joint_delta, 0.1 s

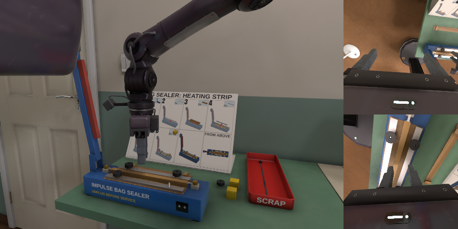R joints 92 26 -116 112 -66 -8 64, 374 -82 118, 0 0 -100, 94 35 0, 33. L joints 141 43 -132 96 -84 34 131, 495 289 402, 0 0 -100, 0 -100 0, 110. Torso joints 819. Base. Camera -130 -349 341, 92 33 -18, 34 -94 0

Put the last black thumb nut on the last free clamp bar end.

R507563491482507511460500 L500500500500499500500500 B500500500
